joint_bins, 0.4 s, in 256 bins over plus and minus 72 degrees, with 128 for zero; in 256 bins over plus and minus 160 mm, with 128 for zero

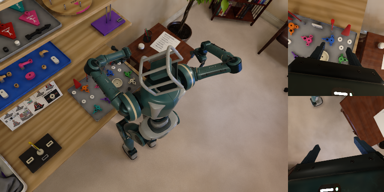R joints 44 138 -67 126 111 -62 90, 169 -517 226, 0 0 -100, 99 -17 0, 110. L joints 106 14 -111 100 -104 76 104, 496 30 199, 42 12 -90, 26 -97 -1, 68. Torso joints 370. Base. Camera -341 561 1553, 31 -36 -88, -55 -82 15

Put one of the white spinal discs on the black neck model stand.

128 128 128 128 128 128 128 255 115 102 126 77 122 120 109 112 128 128 128 128
